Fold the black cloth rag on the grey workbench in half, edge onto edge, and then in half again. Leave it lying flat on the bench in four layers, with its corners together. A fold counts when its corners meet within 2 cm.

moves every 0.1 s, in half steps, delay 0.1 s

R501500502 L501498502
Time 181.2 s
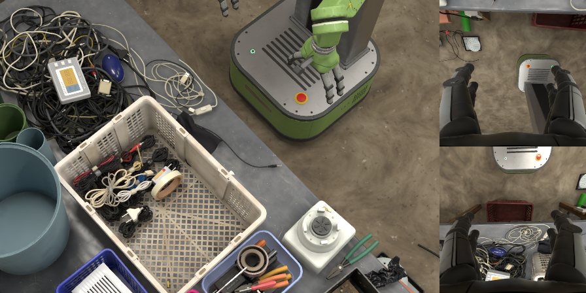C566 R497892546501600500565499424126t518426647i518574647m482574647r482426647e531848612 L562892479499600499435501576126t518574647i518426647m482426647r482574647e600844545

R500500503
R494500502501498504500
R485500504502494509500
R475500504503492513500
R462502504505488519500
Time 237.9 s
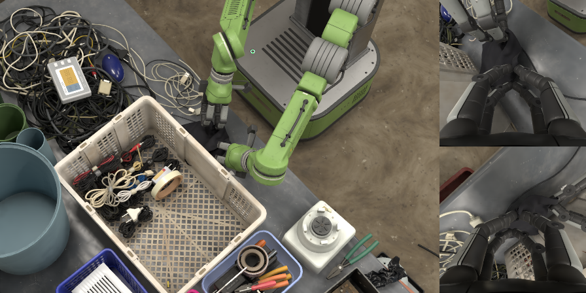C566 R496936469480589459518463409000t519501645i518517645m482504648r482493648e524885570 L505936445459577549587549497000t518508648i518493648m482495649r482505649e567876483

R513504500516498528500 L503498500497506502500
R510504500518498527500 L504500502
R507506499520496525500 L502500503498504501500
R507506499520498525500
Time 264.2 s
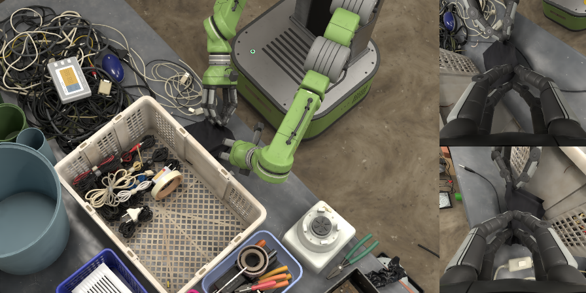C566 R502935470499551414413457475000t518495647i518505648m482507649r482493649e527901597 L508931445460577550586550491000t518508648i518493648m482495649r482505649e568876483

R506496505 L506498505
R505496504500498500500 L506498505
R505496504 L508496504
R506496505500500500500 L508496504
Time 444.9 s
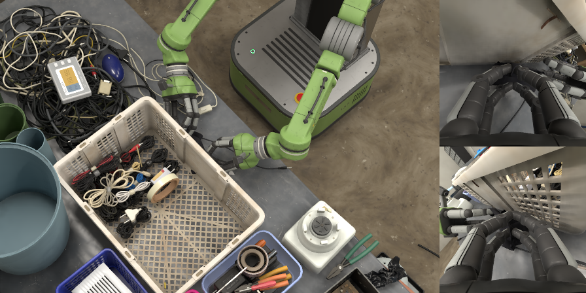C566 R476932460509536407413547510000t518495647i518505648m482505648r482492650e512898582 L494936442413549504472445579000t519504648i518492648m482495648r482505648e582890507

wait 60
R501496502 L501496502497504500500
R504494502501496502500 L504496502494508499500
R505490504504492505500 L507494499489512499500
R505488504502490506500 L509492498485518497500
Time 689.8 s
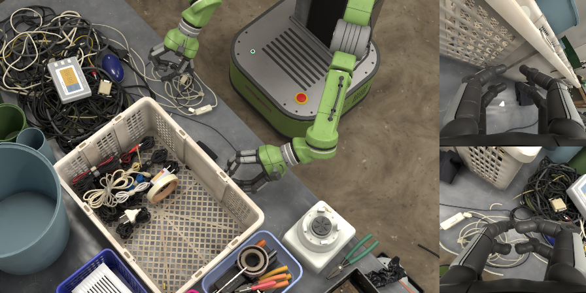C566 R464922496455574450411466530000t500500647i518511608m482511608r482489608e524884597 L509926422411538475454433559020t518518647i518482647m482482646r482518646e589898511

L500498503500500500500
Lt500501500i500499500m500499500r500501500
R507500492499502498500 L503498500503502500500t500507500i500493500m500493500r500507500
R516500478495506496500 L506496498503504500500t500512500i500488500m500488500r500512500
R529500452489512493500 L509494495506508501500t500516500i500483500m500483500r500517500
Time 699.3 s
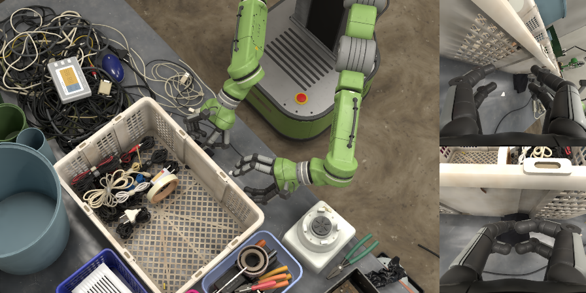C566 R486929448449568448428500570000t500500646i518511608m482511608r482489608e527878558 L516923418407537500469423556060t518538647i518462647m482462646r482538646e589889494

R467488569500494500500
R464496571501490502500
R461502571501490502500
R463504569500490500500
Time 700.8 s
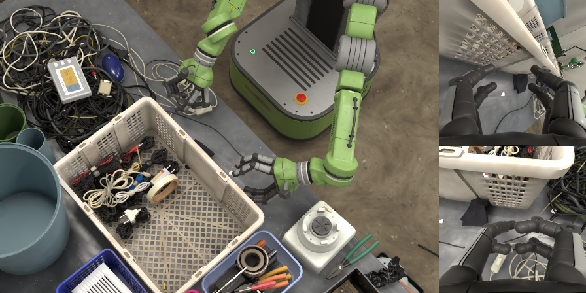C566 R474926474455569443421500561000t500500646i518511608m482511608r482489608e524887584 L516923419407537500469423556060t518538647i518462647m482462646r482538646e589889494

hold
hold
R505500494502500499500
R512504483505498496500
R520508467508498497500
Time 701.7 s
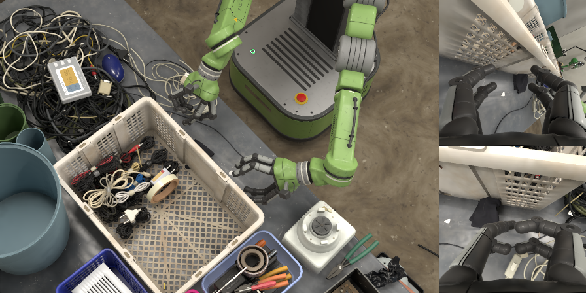C566 R479929464460574447420499560000t500500646i518511608m482511608r482489608e523883573 L516923418407537499469423556060t518538647i518462647m482462646r482538646e589889494

R523522464506498495500
R514522476
R511522484500498497500
R507522492
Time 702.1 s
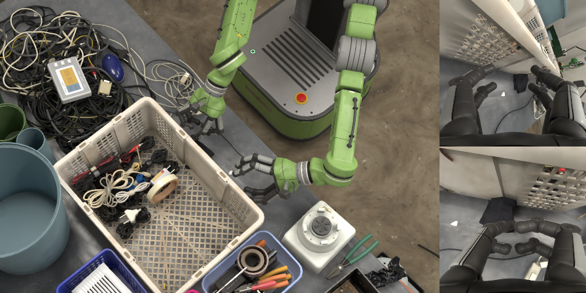C566 R484934456463578450419498559000t500500646i518511608m482511608r482489608e523880563 L516923418407537499469423556060t518538647i518462647m482462646r482538646e589889494

R504518499
R504514502
R503506500
R501502502
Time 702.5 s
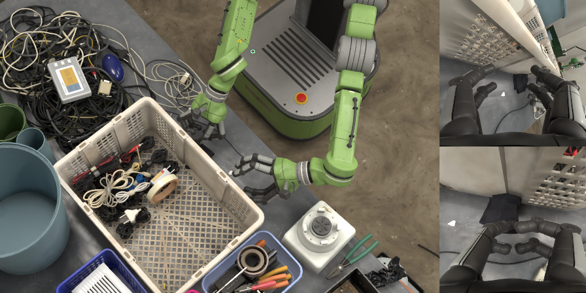C566 R485939455464579450419499558000t500500646i518511608m482511608r482489608e523880562 L516923418407537499469423556060t518538647i518462647m482462646r482538646e589889494

hold
hold
hold
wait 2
R500502503
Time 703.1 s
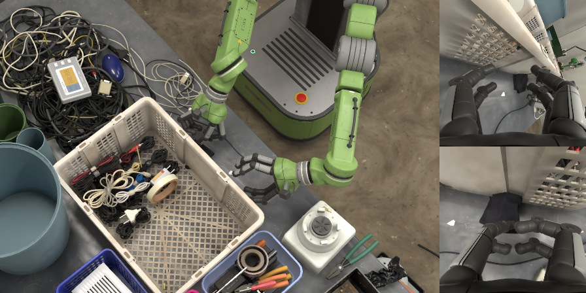C566 R485939455464579450419499558000t500500646i518511608m482511608r482489608e523880562 L516923418407537500469423556060t518538647i518462647m482462646r482538646e589889494

R500504503
R500504503
R501502502
hold
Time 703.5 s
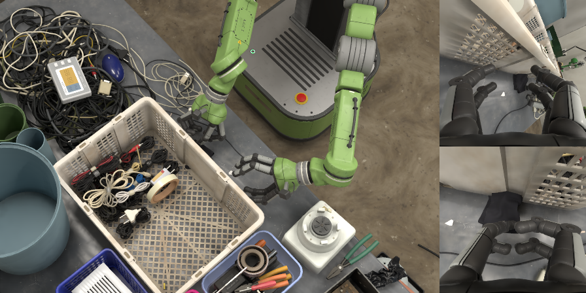C566 R485940455464579450419499558000t500500646i518511608m482511608r482489608e523881562 L516923418407537500469423556060t518538647i518462647m482462646r482538646e589889494

R500500503
R500500503
R500502503
hold
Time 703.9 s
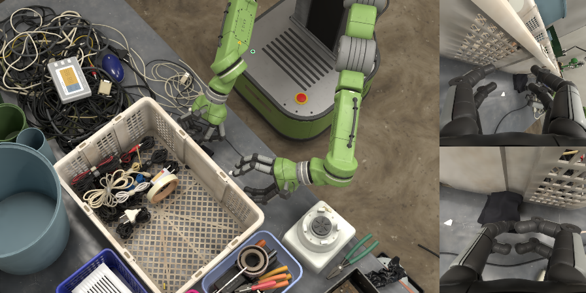C566 R485941455464579450419499558000t500500646i518511608m482511608r482489608e523881562 L516923418407537500469423556060t518538647i518462647m482462646r482538646e589889494

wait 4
R501500504
R501502504
R504502505
R505500506
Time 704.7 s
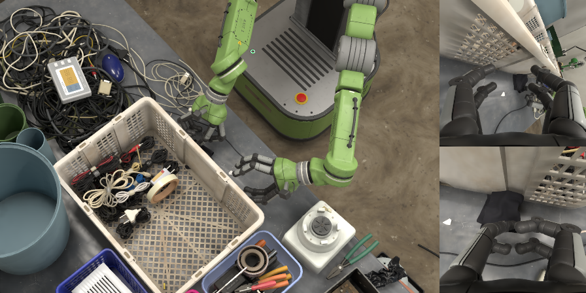C566 R485941455464579450419499558000t500500646i518511608m482511608r482489608e523881562 L516923418407537500469423556060t518538647i518462647m482462646r482538646e589889494

R505502509
R506502511
R506502511
R506502511t500500501
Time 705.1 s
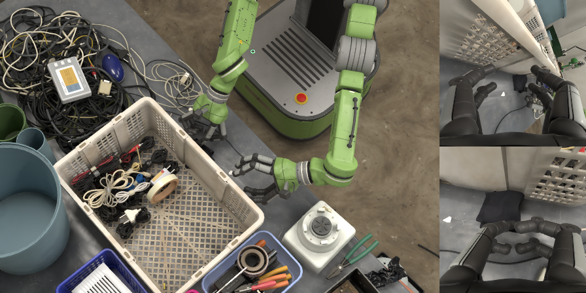C566 R486942456464578450419499558000t500500646i518511608m482511608r482489608e523882563 L516923419407537500469423556060t518538647i518462647m482462646r482538646e589889494

R505500509t500499501
R503500508
R502502506
Rt499499500
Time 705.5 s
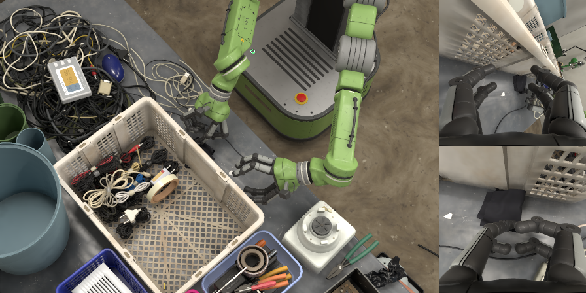C566 R487942458464578450419499558000t501501647i518511608m482511608r482489608e524883565 L516923419407537500469423556060t518538647i518462647m482462646r482538646e589889494

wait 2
R500498503t498498500
R501496504
R501488502
R500480500t499498500
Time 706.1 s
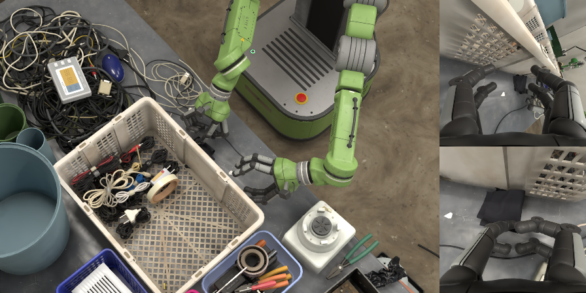C566 R487941458464578450419499558000t500499647i518511608m482511608r482489608e524883565 L516923418407537500469423556060t518538647i518462647m482462646r482538646e589889494

R501468494
R501464489500502503500t501500500
R506470478496508508500
R510482467494516512500
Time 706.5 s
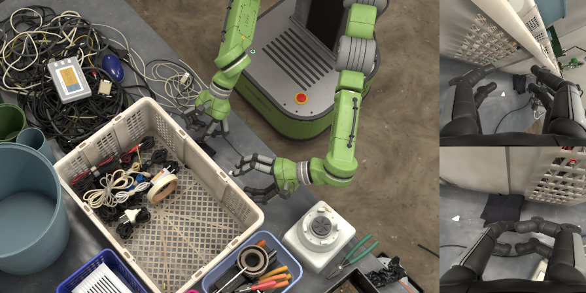C566 R487936456463578450419499558000t499498647i518511608m482511608r482489608e524881564 L516923419407537500469423556060t518538647i518462647m482462646r482538646e589889494

R513488457491520515500
R514492453491522517500t500501500
R514502459493516513500
R513506467495510509500
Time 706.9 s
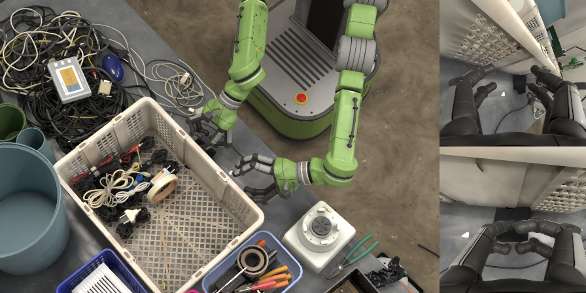C566 R489934448449572452428494569000t500499647i518511608m482511608r482489608e528877555 L516923418407537499469423556060t518538647i518462647m482462646r482538646e589889494

R507510477496506505500
R507510482
R503508488
R502506493
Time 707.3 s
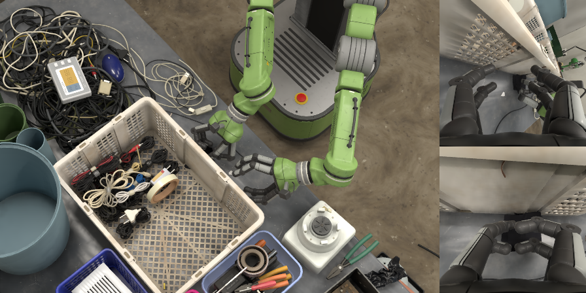C566 R491936442443568454432493573000t500500647i518511608m482511608r482489608e530872546 L516923418407537499469423556060t518538647i518462647m482462646r482538646e589889494

hold
hold
hold
hold
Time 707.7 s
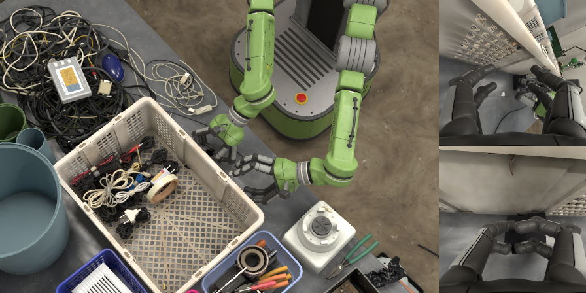C566 R491937440443568453432493573000t500500647i518511608m482511608r482489608e530871544 L516923418407537500469423556060t518538647i518462647m482462646r482538646e589889494

hold
hold
hold
R501496504
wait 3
R500500503
R500508497
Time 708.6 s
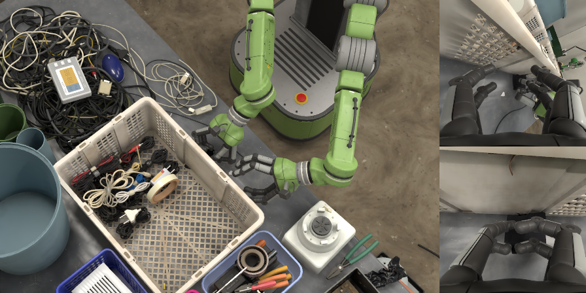C566 R491937440444568453432493573000t500500647i518511608m482511608r482489608e530871544 L516923418407537500469423556060t518538647i518462647m482462646r482538646e589889494

R501514494
R502514496
R502510499
R501504502
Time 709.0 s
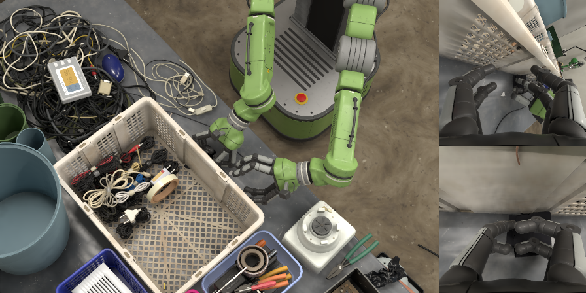C566 R491940439443568454432493573000t500500647i518511608m482511608r482489608e530868541 L516923418407537499469423556060t518538647i518462647m482462646r482538646e589889494

R501498504
R501502507
hold
R499498506
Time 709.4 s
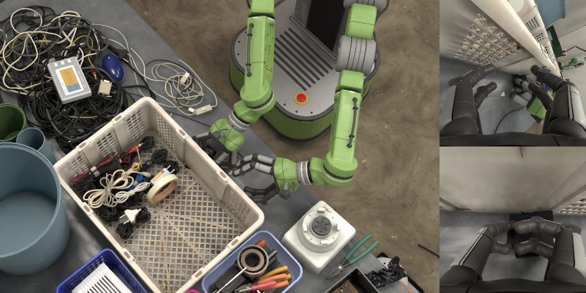C566 R491941439444568453431493572000t500500647i518511608m482511608r482489608e530867539 L516923419407537500469423556060t518538647i518462647m482462646r482538646e589889494

R499500506
R501500507
hold
hold
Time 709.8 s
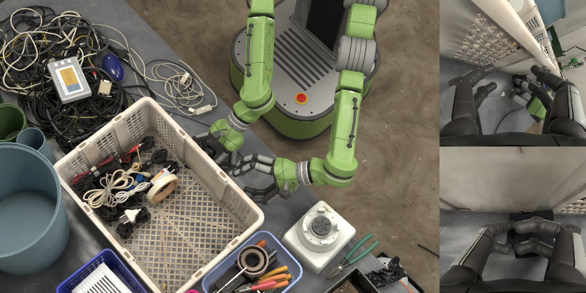C566 R491942439444568453432493573000t500500647i518511608m482511608r482489608e530867539 L516923418407537500469423556060t518538647i518462647m482462646r482538646e589889494

hold
R501498504
hold
R499498506
R501500507
hold
R498500507
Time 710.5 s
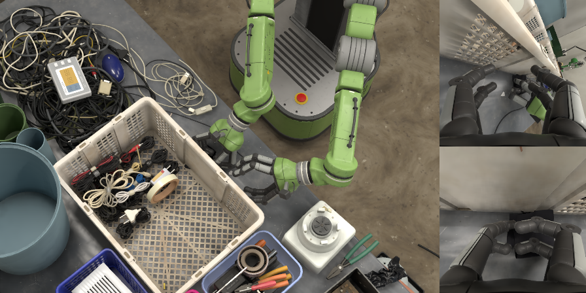C566 R491942439444568453431493572000t500500647i518511608m482511608r482489608e530868539 L516923418407537500469423556060t518538647i518462647m482462646r482538646e589889494

R495500506
R491500507
R488500507t500500499
R488500507
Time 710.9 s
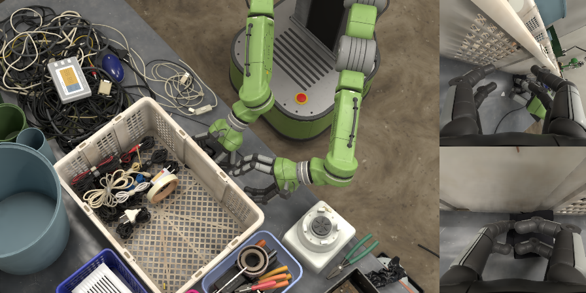C566 R490942439444568453431493572000t500500647i518511608m482511608r482489608e529868539 L516923419407537499469423556060t518538647i518462647m482462646r482538646e589889494

R488498507
R488498507
R488498507
R491498507t499500501
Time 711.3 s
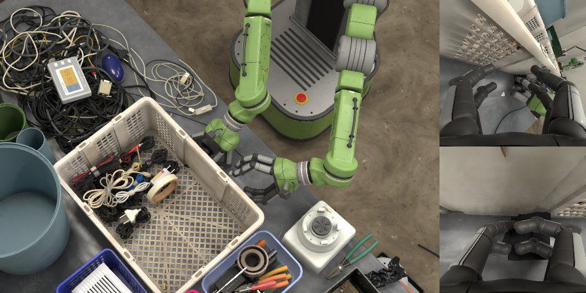C566 R488942439444568453432493573000t501501646i518511608m482511608r482489608e528868540 L516923418407537500469423556060t518538647i518462647m482462646r482538646e589889494

hold
R498498507t499499501
hold
Rt500498501
hold
R499496506t500498501
Re500518510
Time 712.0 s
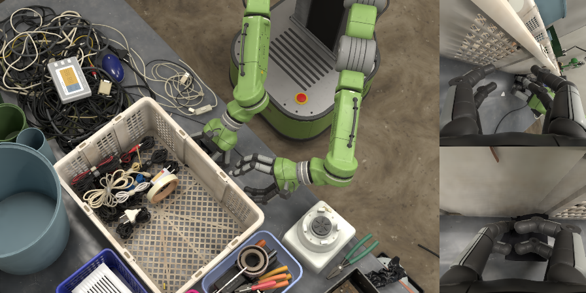C566 R487942439443568453432493573000t500501646i518511608m482511608r482489608e528868540 L516923419407537500469423556060t518538647i518462647m482462646r482538646e589889494

R499494506t500498501e499528516
R501490507e499528516
R501480507t500498500
R503470508t500500499
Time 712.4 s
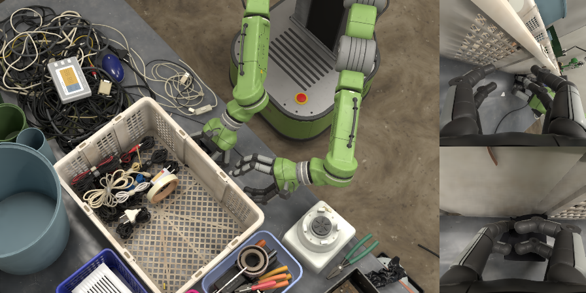C566 R486941440444568454432493573000t500499647i518511608m482511608r482489608e528872542 L516923418407537500469423556060t518538647i518462647m482462646r482538646e589889494

R504466512
R505464516500498500500t500501500
R501468524500496497500t500501500
R497476535502494496500
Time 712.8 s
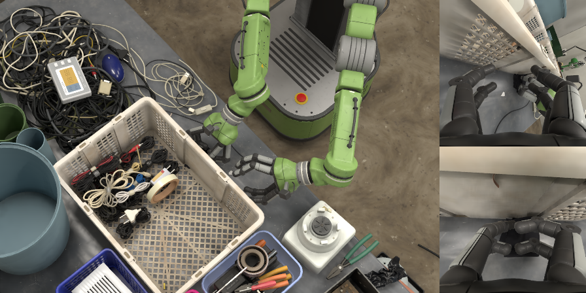C566 R487935441444568453431493572000t500499647i518511608m482511608r482489608e528881547 L516923418407537500469423556060t518538647i518462647m482462646r482538646e589889494

R492482545504492495500
R489488551504490492500
R488494550506486488500
R489500544507484487500
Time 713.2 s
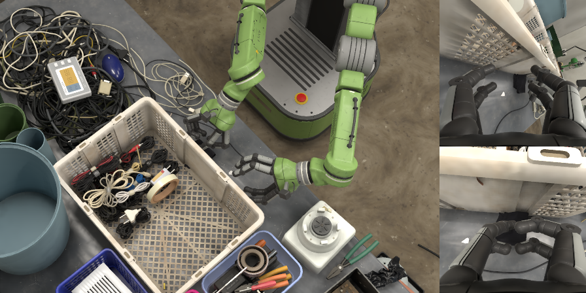C566 R486931449450571451427495568000t500500647i518511608m482511608r482489608e527891557 L516923418407537500469423556060t518538647i518462647m482462646r482538646e589889494

R490502533507484487500
R494502525506488488500
R497500515502492493500
hold
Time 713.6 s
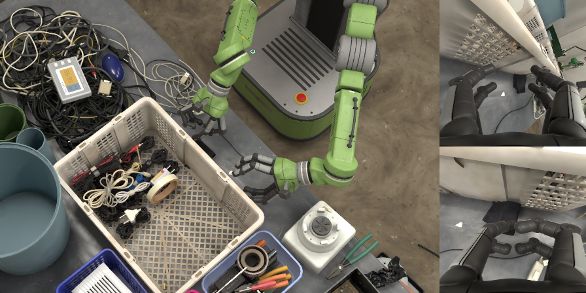C566 R485932456462578450419499559000t500500647i518511608m482511608r482489608e523895563 L516923419407537500469423556060t518538647i518462647m482462646r482538646e589889494

Re499474498
hold
hold
hold
R508500497
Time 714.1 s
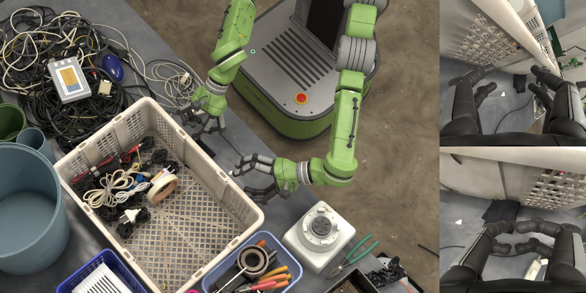C566 R485932457464578449419500558000t500500647i518511608m482511608r482489608e523896564 L516923418407537500469423556060t518538647i518462647m482462646r482538646e589889494

R515500491
R529502482
R540504477
R543506474500500500500
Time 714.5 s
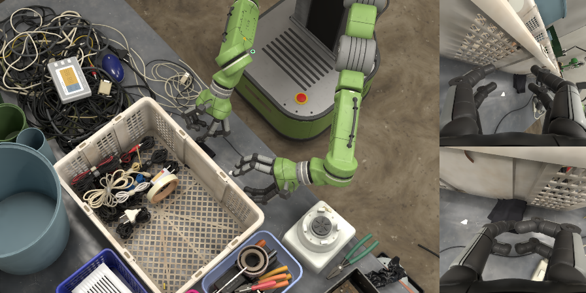C566 R489933454464578450419500558000t500500647i518511608m482511608r482489608e524895562 L516923418407537499469423556060t518538647i518462647m482462646r482538646e589889494

R539508475
R529516482
R520520490
R512520496
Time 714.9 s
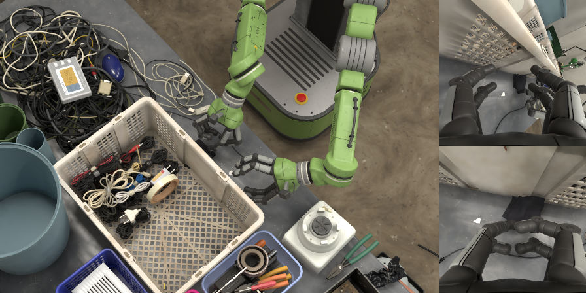C566 R496936449463578450419499558000t500500647i518511608m482511608r482489608e527892558 L516923418407537499469423556060t518538647i518462647m482462646r482538646e589889494

R509518498
R504512499
R501508502
hold
